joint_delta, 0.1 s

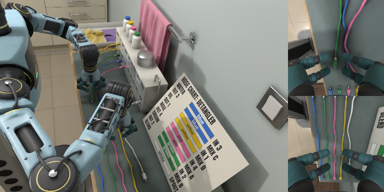R joints 77 76 -79 131 86 -90 55, 362 -262 907, 0 0 -100, 100 0 0, 24, tips 19 -20 109, 19 20 109, -19 20 109, -19 -20 109. L joints 53 37 -74 126 62 -102 -104, 328 87 831, 0 2 -100, 99 -12 0, 23, tips 19 20 109, 19 -19 110, -19 -20 109, -19 20 109. Torso joints 657. Base. Camera 224 -723 1590, 31 65 -69, 93 -34 10

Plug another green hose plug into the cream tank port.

Rt500500500i500501499m500500500r500499499 L496493490495490511487499t500500500i500500500m500500500r500500500 B500500500
